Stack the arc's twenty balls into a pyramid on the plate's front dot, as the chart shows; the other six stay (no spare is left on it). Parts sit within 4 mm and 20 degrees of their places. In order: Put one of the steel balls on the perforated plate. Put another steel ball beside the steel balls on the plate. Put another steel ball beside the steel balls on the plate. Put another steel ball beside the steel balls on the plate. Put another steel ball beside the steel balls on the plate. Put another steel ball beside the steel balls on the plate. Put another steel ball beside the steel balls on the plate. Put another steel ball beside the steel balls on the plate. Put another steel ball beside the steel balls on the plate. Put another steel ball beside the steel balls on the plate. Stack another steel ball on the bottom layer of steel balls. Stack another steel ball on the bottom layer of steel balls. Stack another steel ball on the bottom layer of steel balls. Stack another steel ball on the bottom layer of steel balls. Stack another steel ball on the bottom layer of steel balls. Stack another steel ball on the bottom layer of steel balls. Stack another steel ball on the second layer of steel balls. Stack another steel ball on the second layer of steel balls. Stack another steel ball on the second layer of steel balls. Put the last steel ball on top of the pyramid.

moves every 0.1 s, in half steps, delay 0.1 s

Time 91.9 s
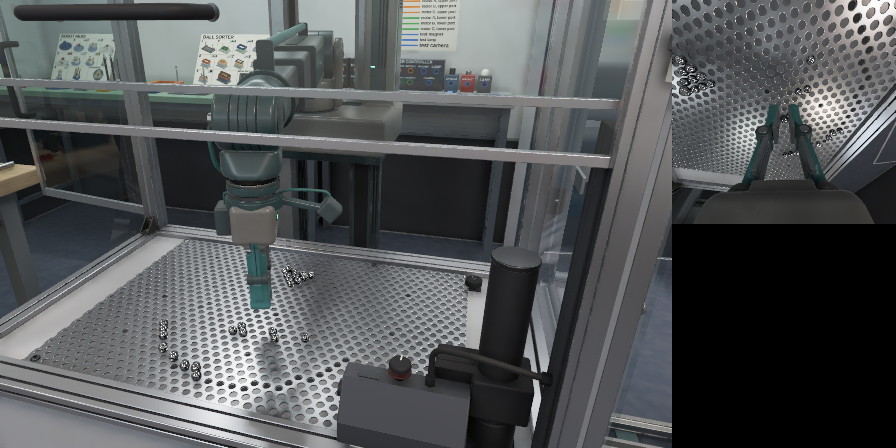C523 R477583388499600500504500400011e478525413

R542504626
R539506611
R533508592
R522508562501500498500
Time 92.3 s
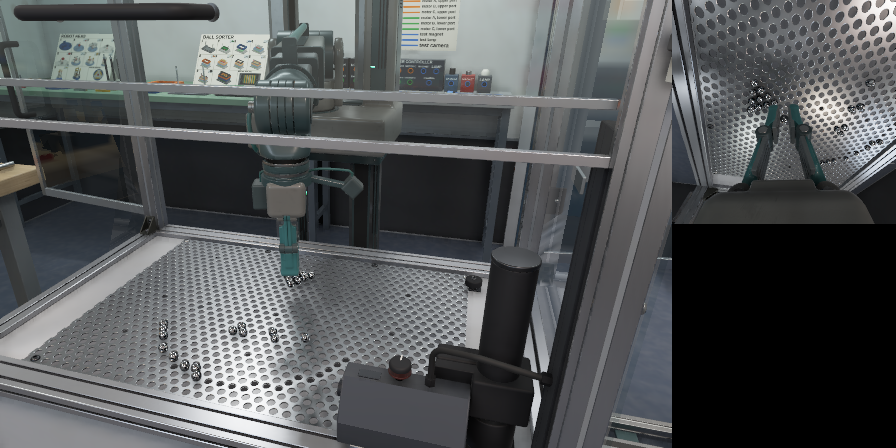C523 R484583410499600500504500400011e484525435

R512510538
R506508519
hold
hold
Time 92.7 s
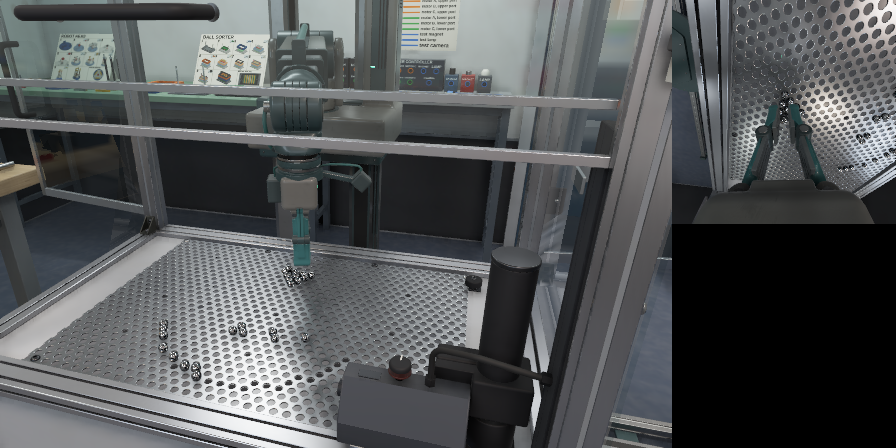C523 R487585418500600500504500400011e486527443

hold
R500510500
R500518500
R500520500
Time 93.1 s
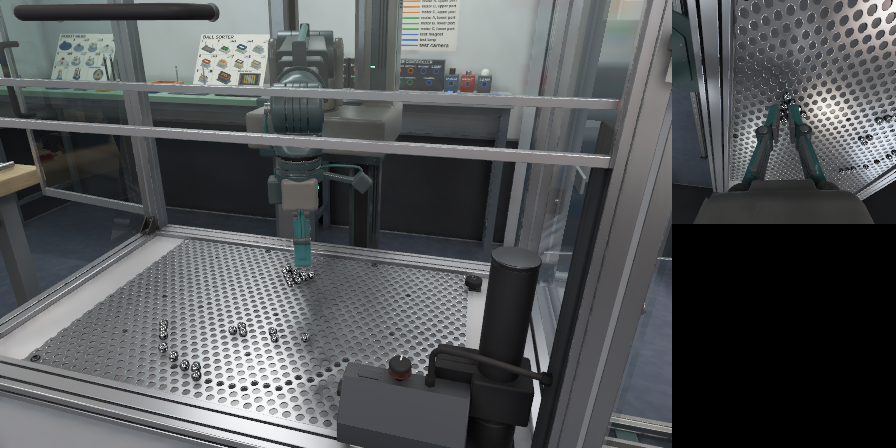C523 R487586418500600500504500400011e486527443

R500516500
R500512500
R500508500500500500508
hold
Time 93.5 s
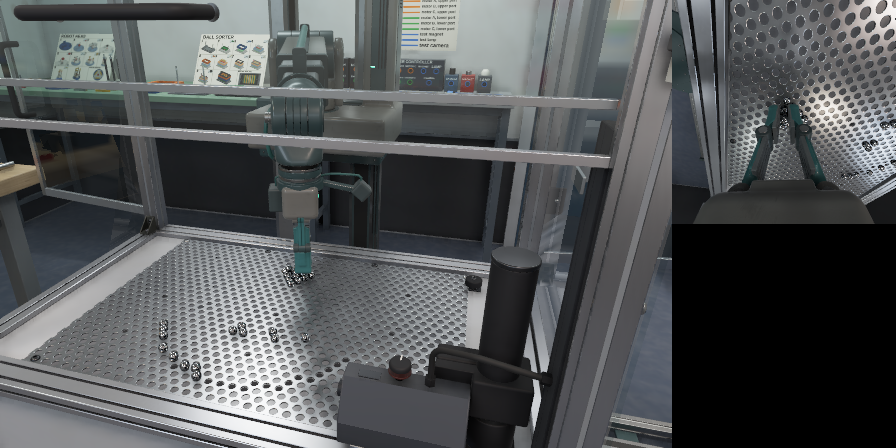C523 R487589418500600500504500400011e486530443

hold
hold
R500498500
R500484500
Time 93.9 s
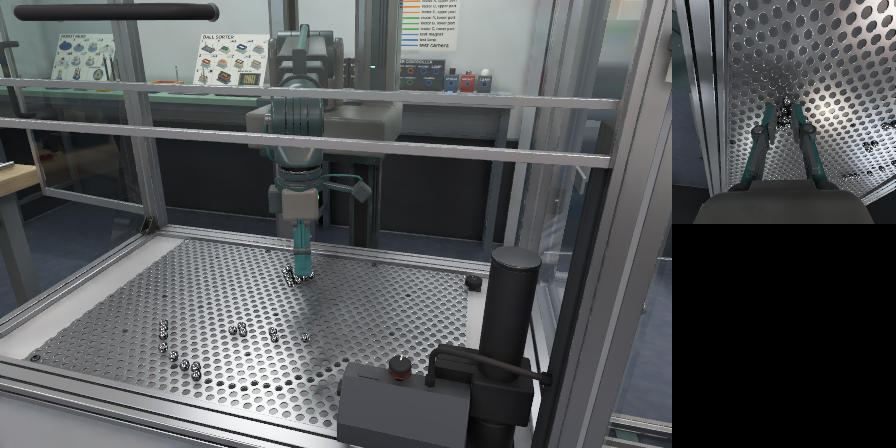C523 R487589418500600500504500400019e486530443

R498468496500502500500
R490462476500510500500
R480468449500522500500
R468480421500534500500
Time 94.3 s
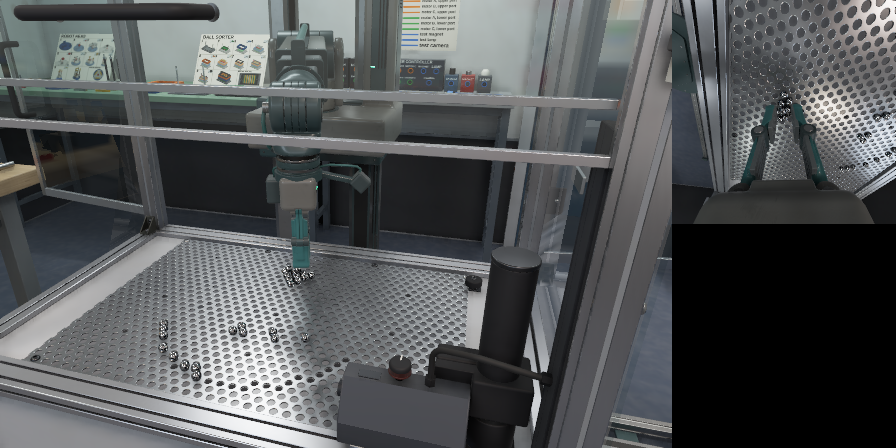C523 R486584416500600500501500400019e486527442

R462486402500542500500
R456488393500548500500
R456492390500548500500
R454494389500550500500
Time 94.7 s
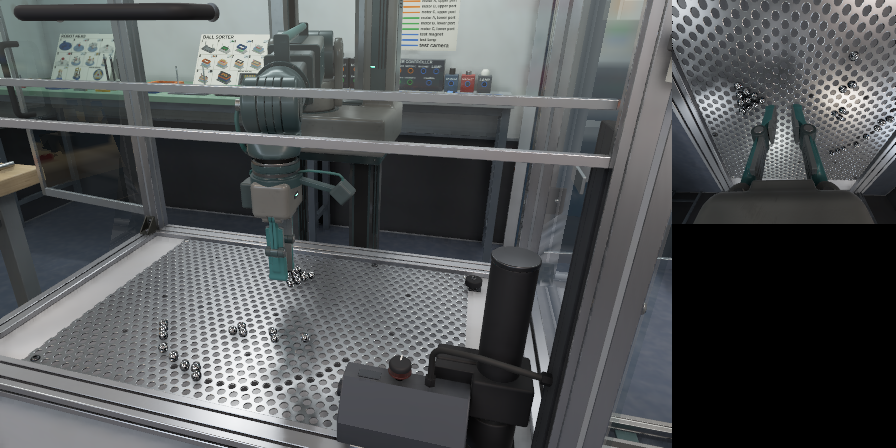C523 R480581400500600500476500403019e481524427

R454496389500548500500
R454498389499548502500
R453500390499548502500
R455502391499550502500
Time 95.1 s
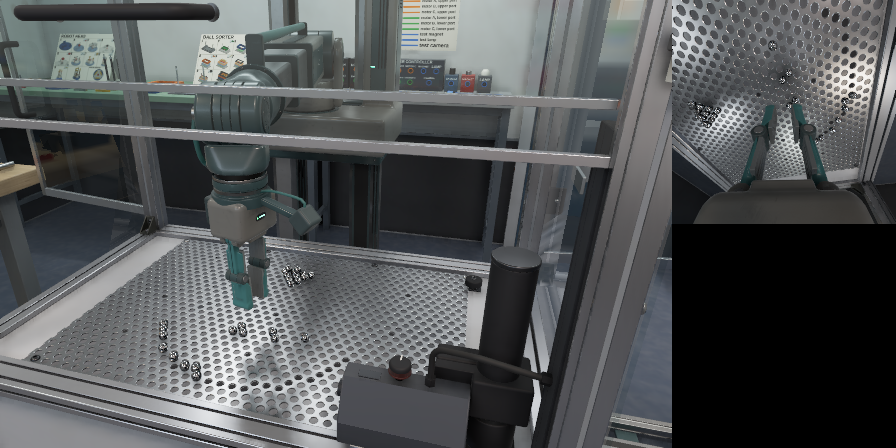C523 R472581381500600500449500414019e474523408

R456504393500548500500
R460506405500542500500
R465508421500534500500
R477510447500524500500
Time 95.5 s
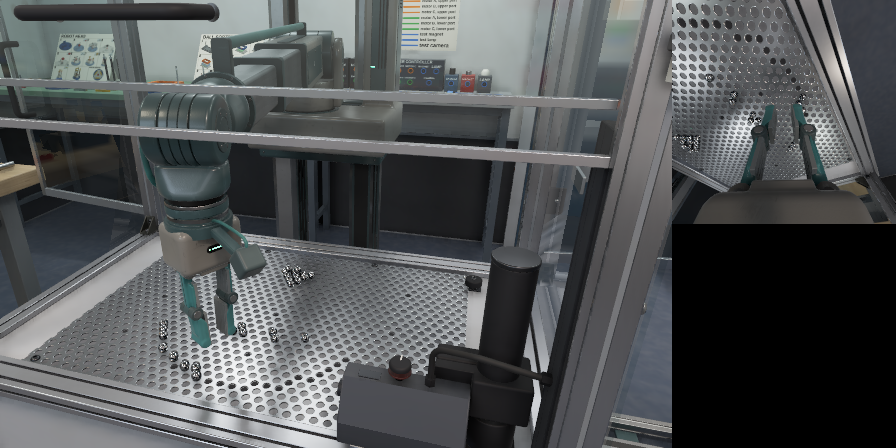C523 R464582363500600501428501431019e467524389

R487510466499516502500
R494508484
hold
hold
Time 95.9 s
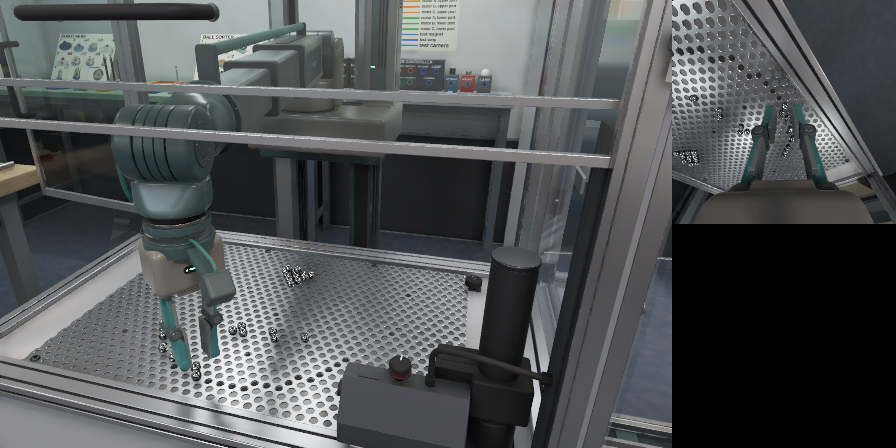C523 R462583357500600500421500438019e464525382

hold
R500520500
R500538500
R500546500
R500536500
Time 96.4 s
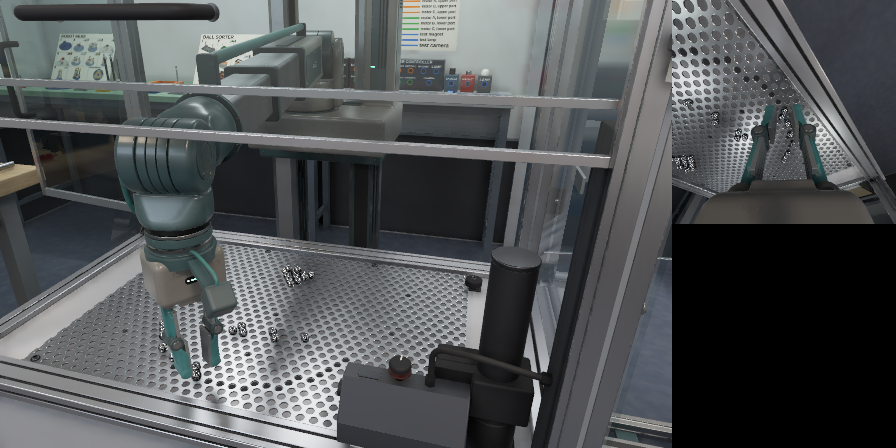C523 R462587357500600500421500438019e464528382

R500522500
R500514500
hold
hold
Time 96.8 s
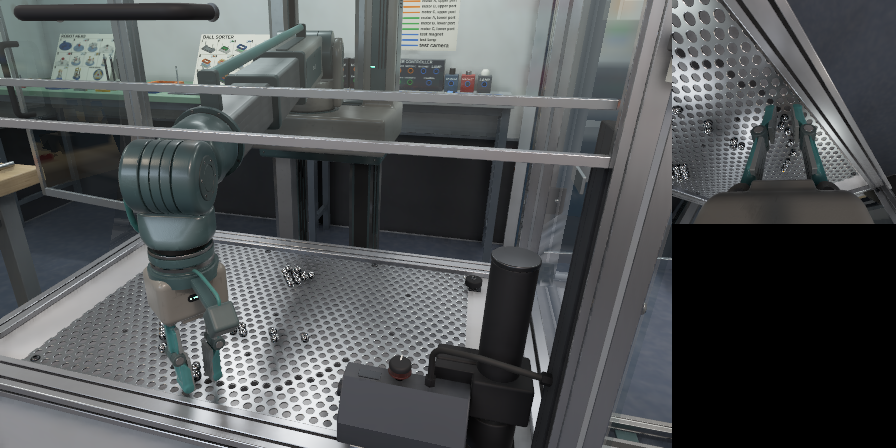C523 R462591357500600500421500438019e464532382

R500500500500500500490
hold
hold
hold
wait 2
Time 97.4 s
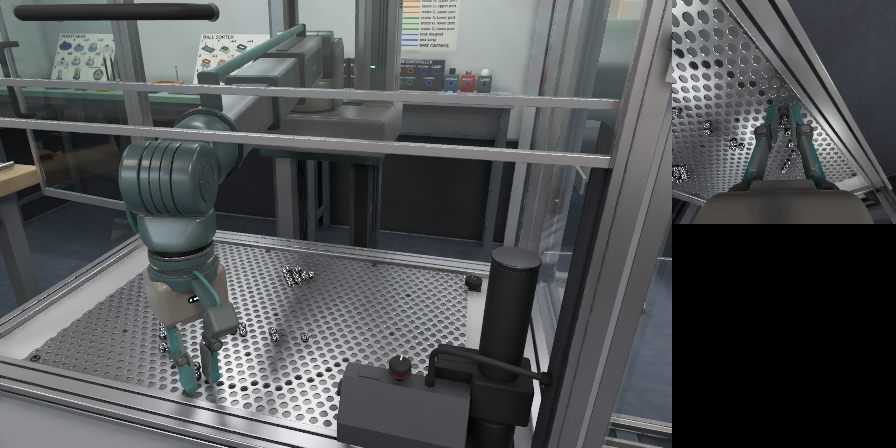C523 R462591357500600500421500438012e464533382

R500498500
R500482500
R501468506500502500500
R508462523500510500500
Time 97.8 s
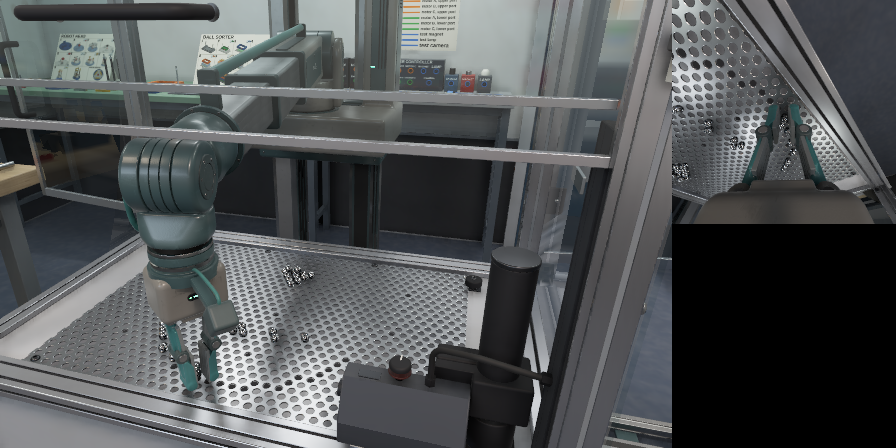C523 R462590357500600500421500438011e464532382

R516468546500522500500
R526478570500534500500
R530484588500542500500
R533488598500546500500
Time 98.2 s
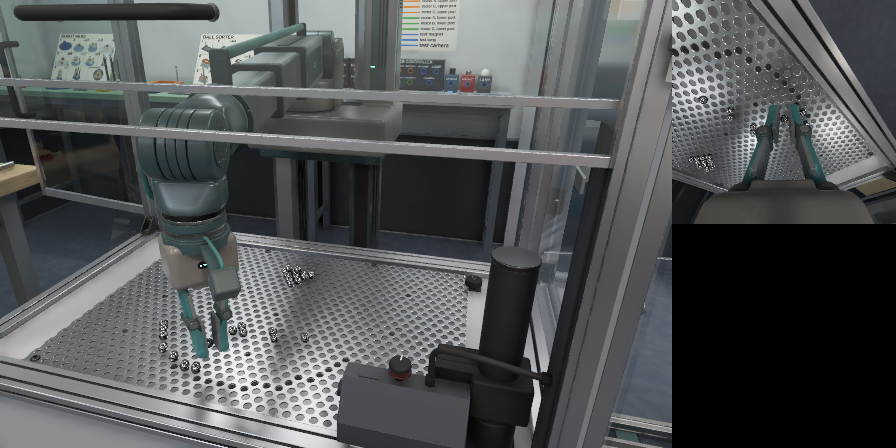C523 R465585365500600500414500450011e467527388

R536490602500548500500
R536494602501548498500
R536496602501548498500
R536498602501548498500
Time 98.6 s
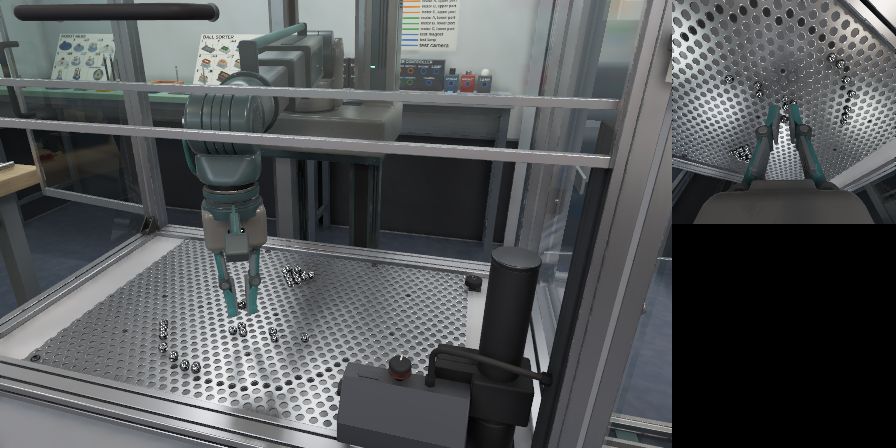C523 R471583383500600500403500476011e472525405

R536500602500550500500
R534502603500550500500
R533504602500548500500
R529506590500542500500
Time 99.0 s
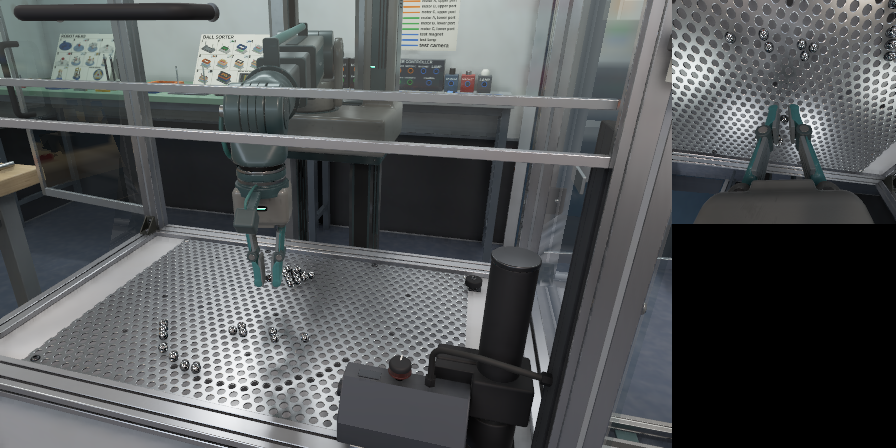C523 R477583400500600500400500506011e477525423

R525508575500534500500
R518508550500524500500
R511508530501514498500
R505506513
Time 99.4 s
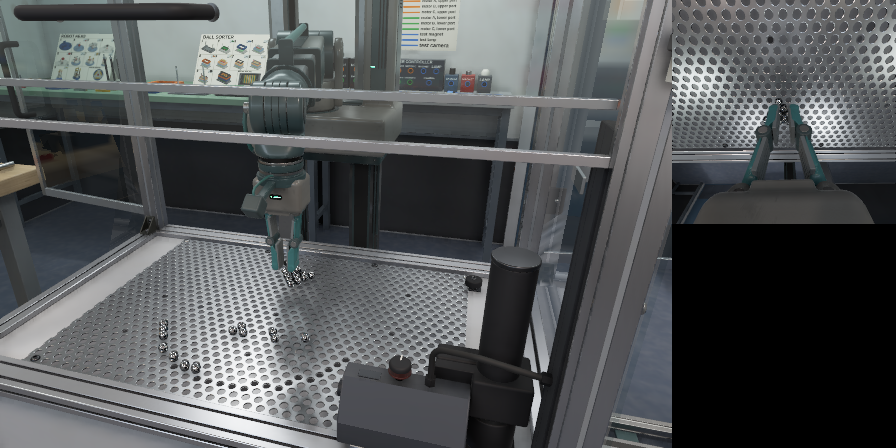C523 R481584413500600500403500525011e481526437

hold
hold
hold
R500510500
R500520500
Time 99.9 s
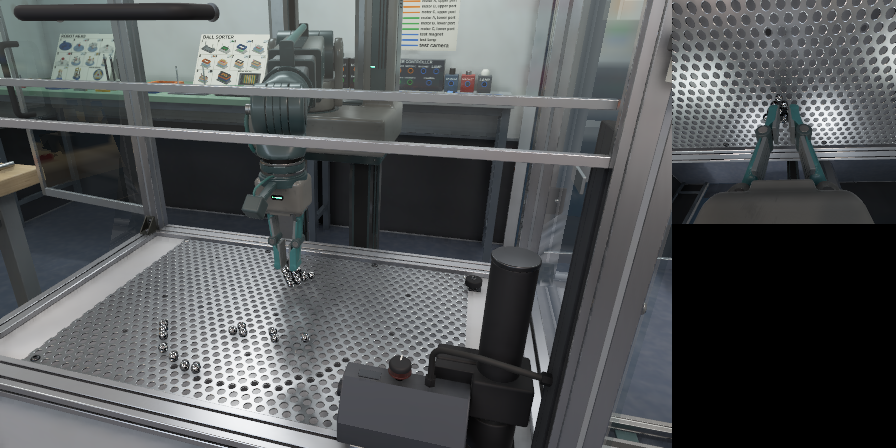C523 R482585414500600500404500527011e481527439

R500522500
R500518500
R500510500500502500500
R500508500500502500508
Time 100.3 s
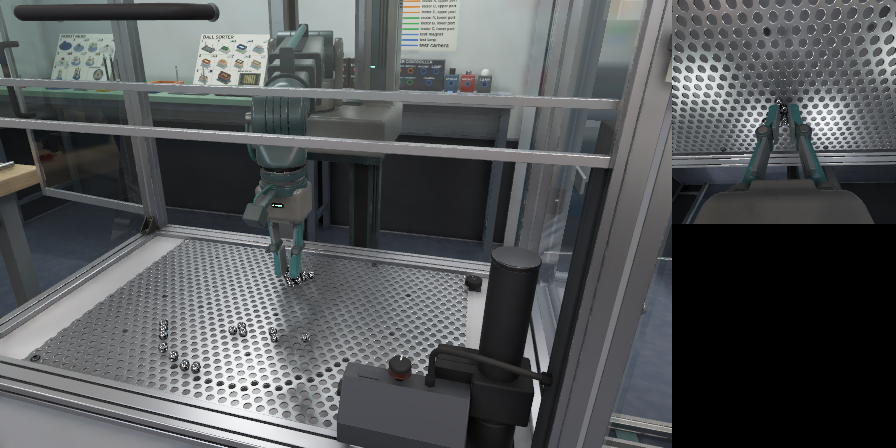C523 R482588414500600500404500527011e481529438

hold
hold
hold
R500498500
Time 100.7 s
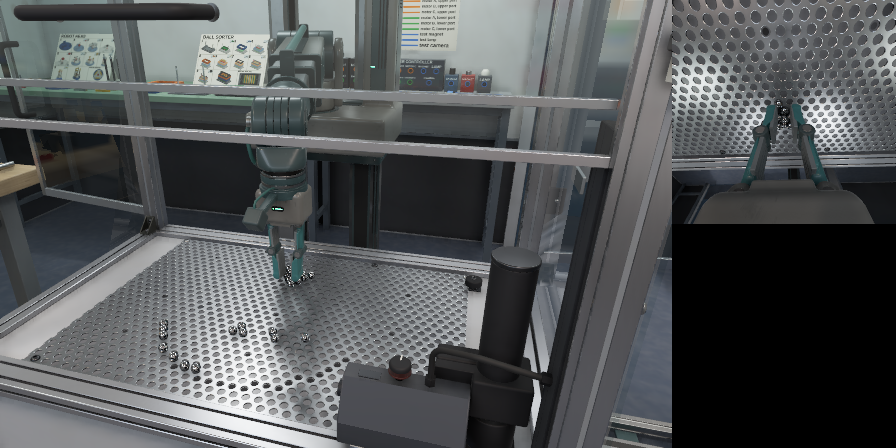C523 R482589414500600500404500527019e481530438

R500482500
R500468497500498500500
R492462480500488500500
R484468457500478500500
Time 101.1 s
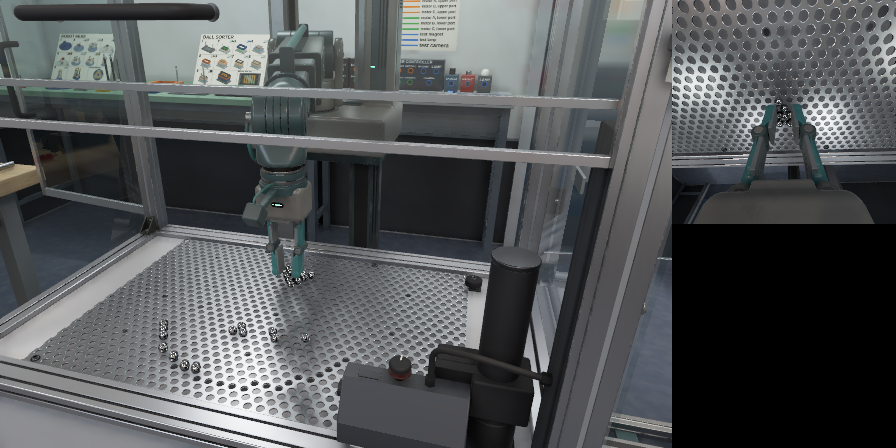C523 R482587413500600500404500527019e481528438

R473478431500466500500
R466484414500458500500
R464490406500452500500
R464492403499452502500
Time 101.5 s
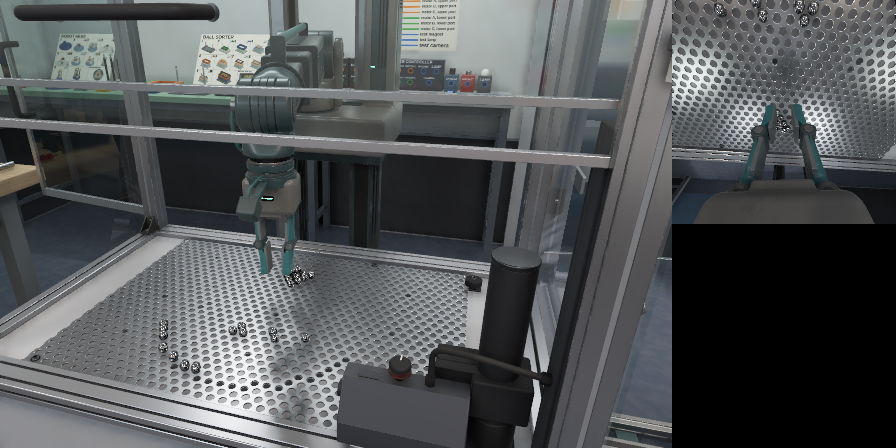C523 R478582404500600500401500510019e478524429

R464496403499452502500
R461496403499452502500
R463498404500450500500
R463500404500450500500
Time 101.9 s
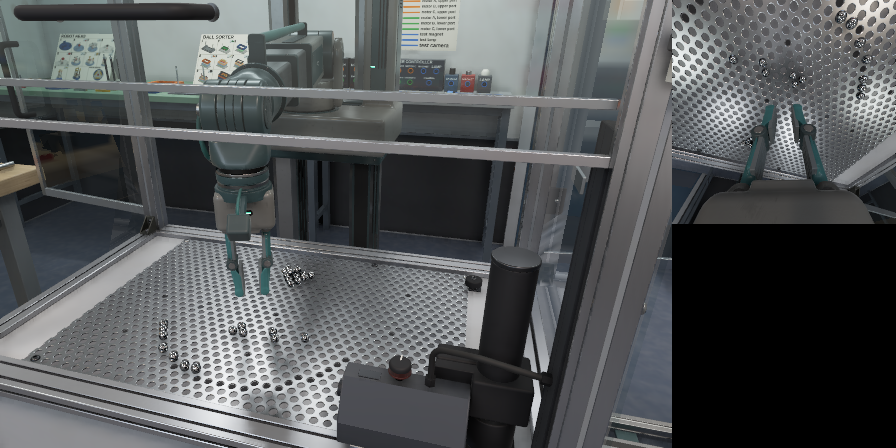C523 R471581387500600500402500481019e473523412

R463502404500452500500
R463504407500454500500
R468506418500458500500
R474508433500464500500
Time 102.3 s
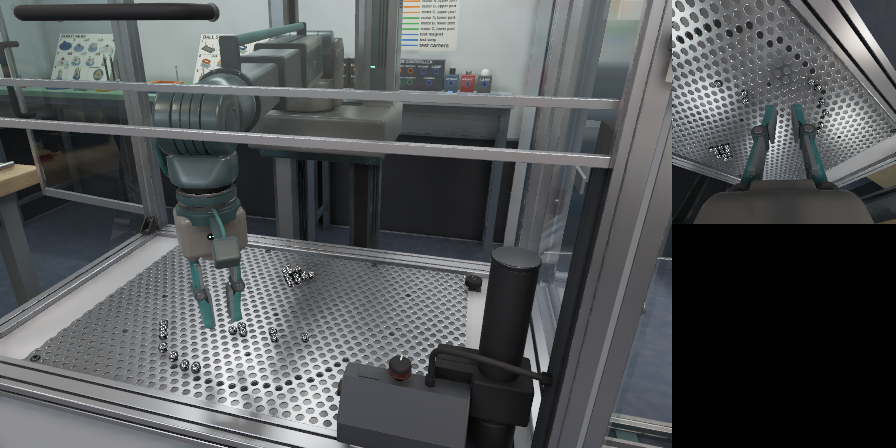C523 R465581370500600501411500454019e467524395

R482510453497476500500
R489510470497486500500
R493508485
R496504495500498500500
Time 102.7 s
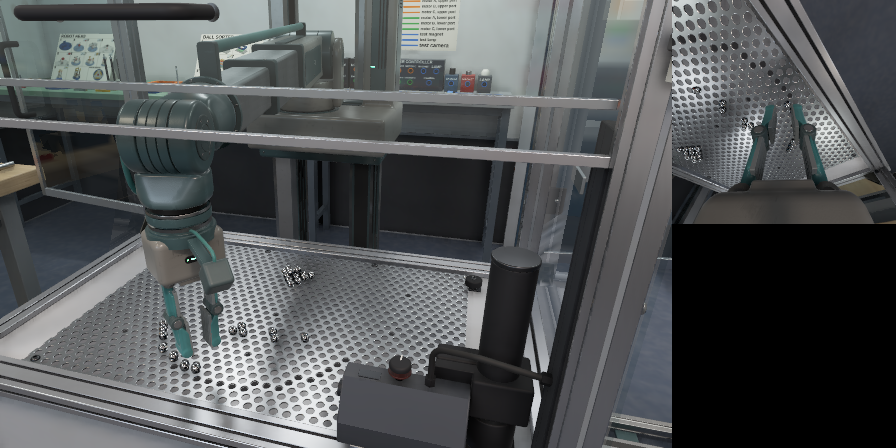C523 R461583361500600500421500439019e464525386

hold
hold
hold
R500520500
R500538500
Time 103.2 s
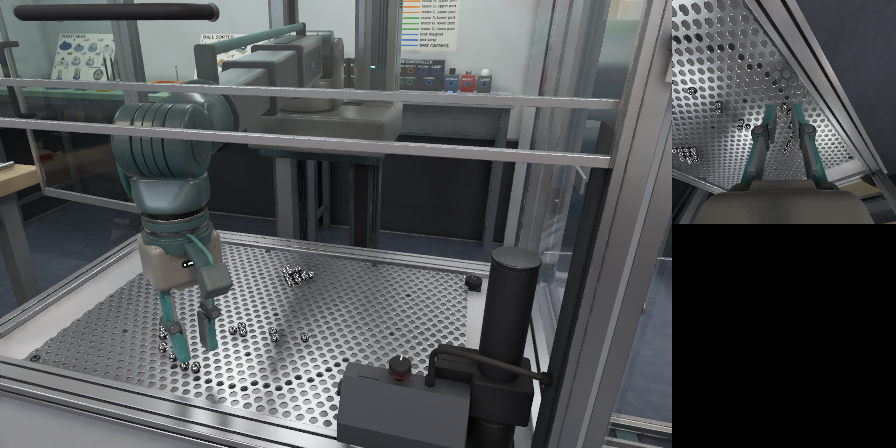C523 R461583360500600500421500438019e463525385

R500546500
R500536500
R500522500
R500514500
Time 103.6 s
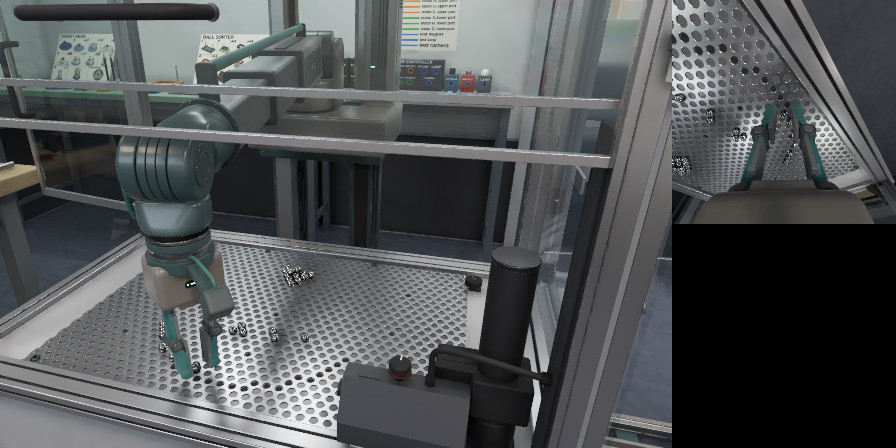C523 R461590360500600500421500438019e463531385

hold
hold
R500500500500500500490
hold
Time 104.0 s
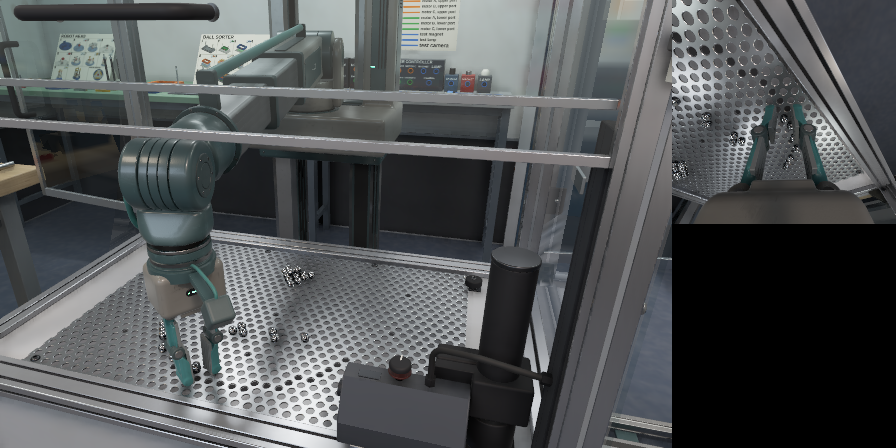C523 R461591360500600500421500438019e463533385

hold
hold
R500496500
R500482500
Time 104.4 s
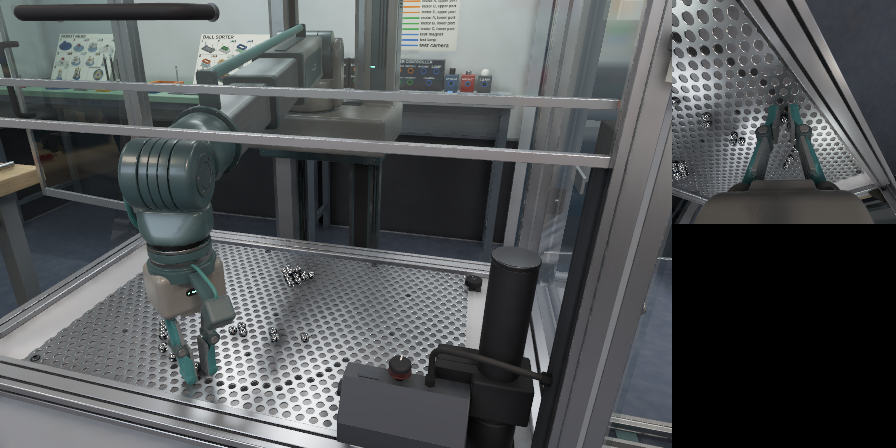C523 R461591360500600500421500438011e463533385

R502468504
R514462525
R527468551
R541476581
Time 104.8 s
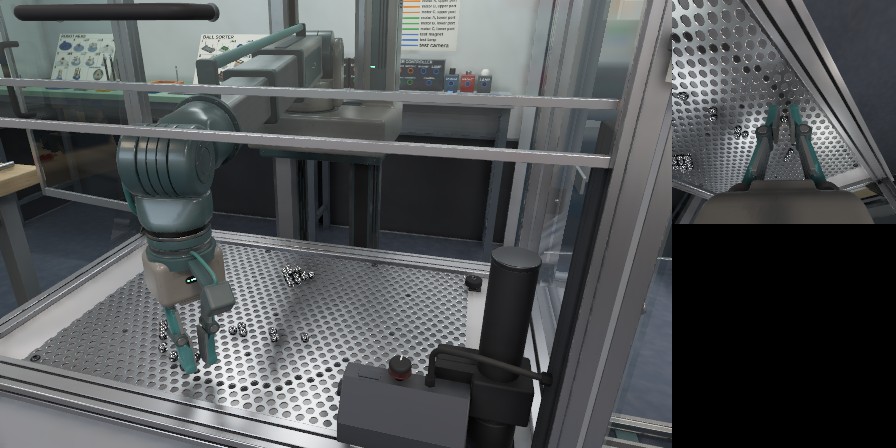C523 R461587361500600500421500438011e464529386

R549482599
R554488610
R556492614
R556494614
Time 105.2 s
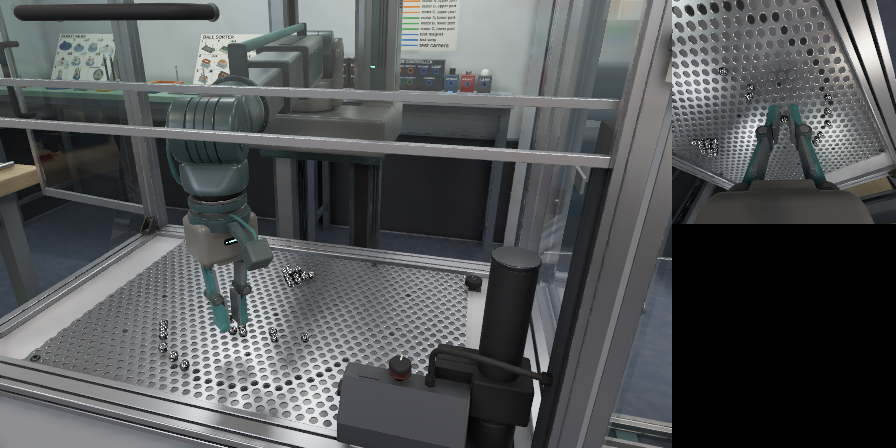C523 R469584377500600500421500438011e471526402

R557496612
R557500612
R554504610
R548506598
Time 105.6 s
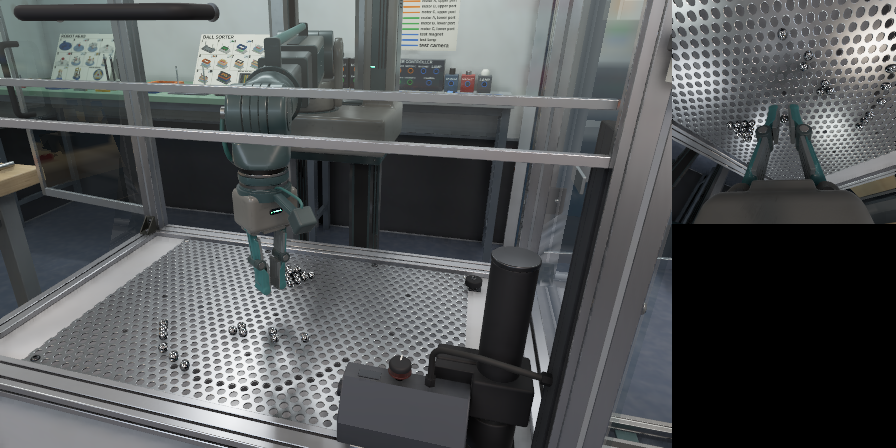C523 R479583396500600500421500438011e479525421

R539508580
R528510554
R517510534
hold
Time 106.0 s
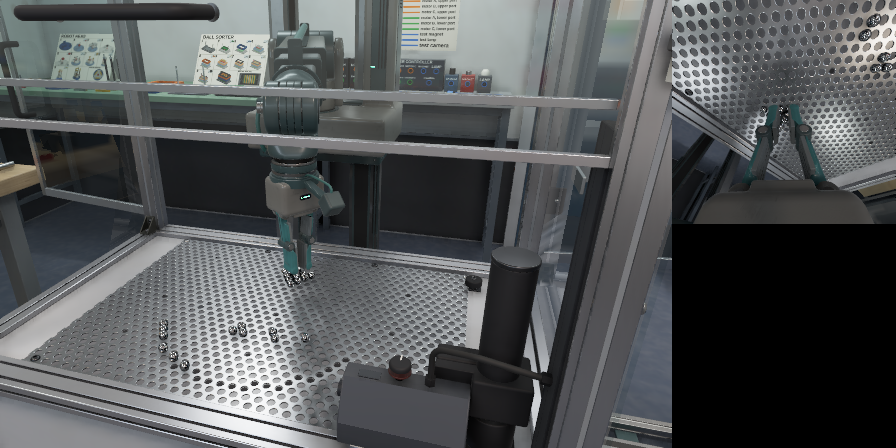C523 R486584411500600500421500438011e486526436

hold
hold
hold
R500510500
R500520500
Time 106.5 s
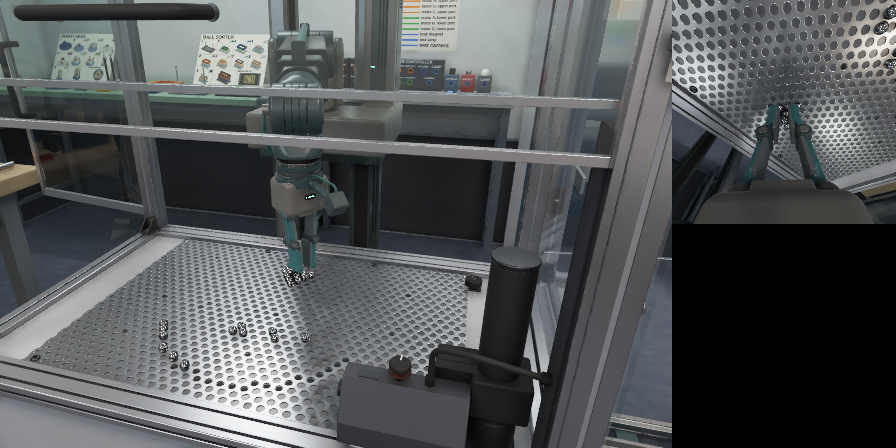C523 R487585413500600500421500438011e486527438

R500522500
R500518500
R500512500
R500508500500500500508
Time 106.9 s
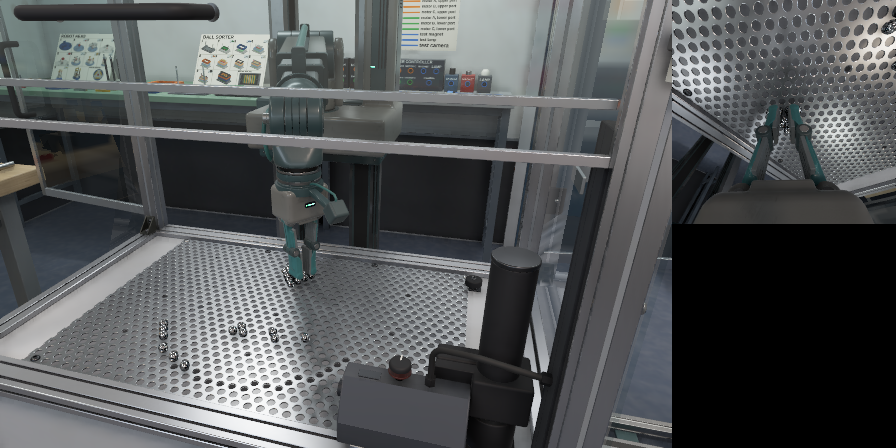C523 R487588413500600500421500438011e486529438

hold
hold
hold
R500498500
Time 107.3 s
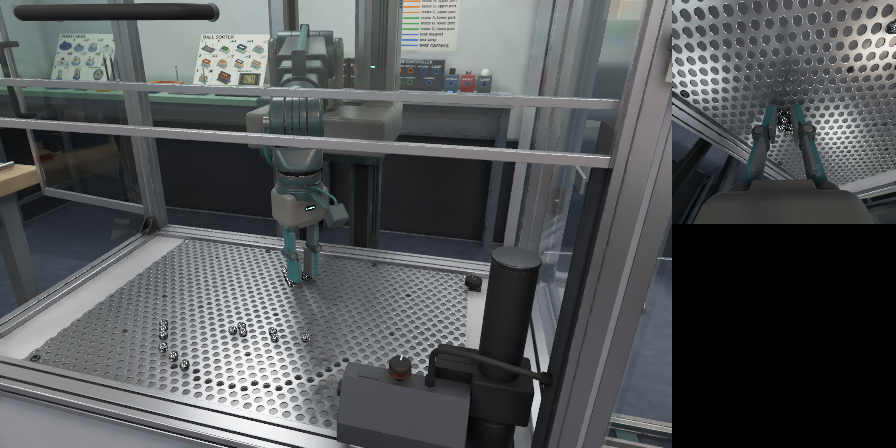C523 R487589413500600500421500438019e486530438

R500482500
R498468496
R486462475500510500500
R470468449500520500500
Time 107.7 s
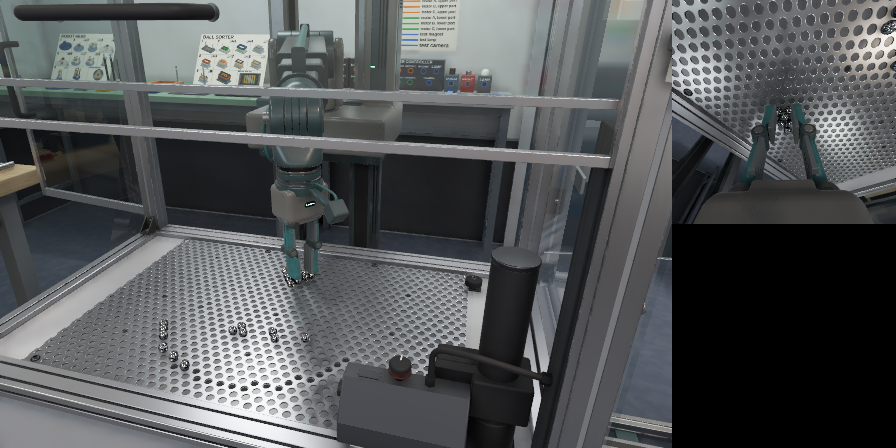C523 R487587413500600500421500438019e486528438

R454478420500534500500
R441484401500542500500
R435488392500546500500
R433492388500548500500
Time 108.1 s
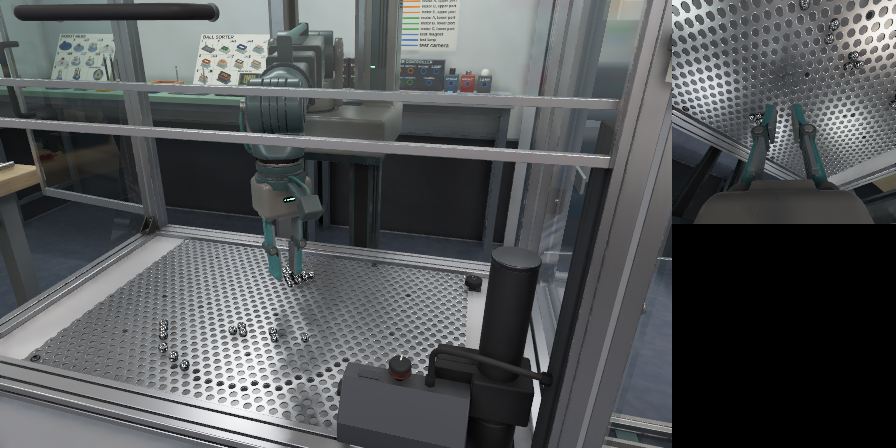C523 R481582402500600500412500452019e481524427

R433496388500548500500
R430498388499548502500
R430500388499548502500
R433502391499548502500
